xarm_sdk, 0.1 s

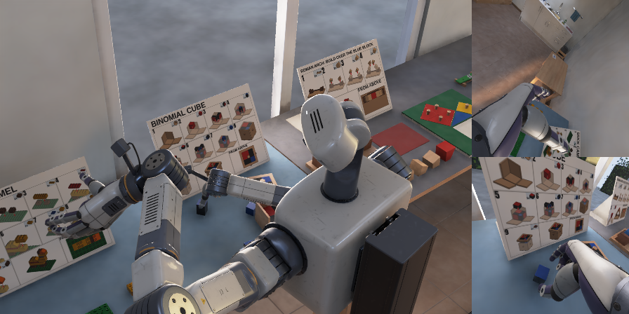R 653 -155 810, 30 17 -94, 49 -87 0, 35, tips 15 12 124, 15 81 125, 6 44 74, -10 40 66, -21 39 60. L 402 438 1355, 93 16 -34, 28 -89 35, 96, tips 15 12 123, 21 -106 124, 4 -106 125, -13 -107 122, -28 -104 102. Base. Camera -484 860 2225, 54 -55 -63, -71 -71 1
right.set_servo_cartesian([653.2, -154.6, 809.8, -180.0, -20.1, 29.4])
right.set_gripper_position(312)
right.move_thumb(15.1, 12.2, 124.2)
right.move_index(14.7, 81.1, 125.0)
right.move_middle(6.5, 43.7, 74.3)
right.move_ring(-9.6, 40.2, 66.3)
right.move_little(-21.3, 39.1, 59.7)
left.set_servo_cartesian([402.4, 438.5, 1355.0, 134.4, -60.9, 59.3])
left.set_gripper_position(850)
left.move_thumb(15.0, 12.0, 123.1)
left.move_index(21.1, -105.6, 124.2)
left.move_middle(3.9, -106.2, 125.3)
left.move_ring(-12.6, -106.9, 121.5)
left.move_little(-28.1, -104.4, 102.2)
base.move(0.0, 0.0, 0.0)

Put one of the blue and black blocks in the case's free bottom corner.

right.set_servo_cartesian([654.1, -154.4, 789.8, -180.0, -20.2, 29.4])
right.set_gripper_position(311)
right.move_thumb(15.1, 12.1, 124.2)
right.move_index(14.6, 80.9, 124.9)
right.move_middle(6.4, 42.8, 74.3)
right.move_ring(-9.7, 40.1, 65.9)
right.move_little(-21.6, 38.6, 59.3)
left.set_servo_cartesian([402.7, 438.4, 1354.9, 134.4, -60.9, 59.3])
base.move(0.0, -0.2, 0.0)
